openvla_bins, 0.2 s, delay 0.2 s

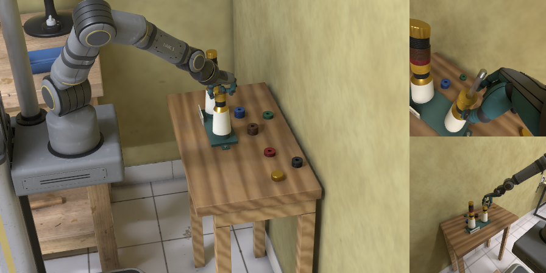R 49 -120 1931, -6 58 81, 96 -19 20, 28, tips 13 11 105, 12 67 105, 5 36 62. Base. Camera 1129, -5 -83 -55

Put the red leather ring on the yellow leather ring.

154 146 112 129 136 133 90 128 128 128 128 128 128 128 128 128 128 128 128
